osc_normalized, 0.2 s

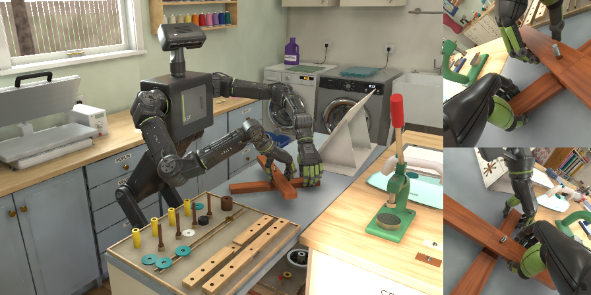R 540 -82 66, -6 7 -100, 66 75 1, 37, tips 15 22 124, 21 74 125, 4 74 125, -12 73 122, -27 71 109. L 595 27 20, 0 0 -100, -66 75 0, 39, tips 15 -19 125, 21 -73 126, 5 -73 124, -12 -72 122, -28 -70 109. Base. Camera 1088 -1209 663, -54 76 -36, 82 57 -2

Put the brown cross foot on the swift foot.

[0.002, -0.006, -0.031, -0.015, -0.006, 0.000, 0.52, 0.000, 0.000, 0.000, 0.000, 0.000, 0.000, 0.000, 0.000, 0.000, 0.000, 0.000, 0.000, 0.000, 0.000, 0.000, 0.000, 0.000, 0.000, 0.000, 0.000, 0.000, 0.50, 0.000, 0.000, 0.000, 0.000, 0.000, 0.000, 0.000, 0.000, 0.000, 0.000, 0.000, 0.000, 0.000, 0.000, 0.000, 0.000, 0.000, 0.000]
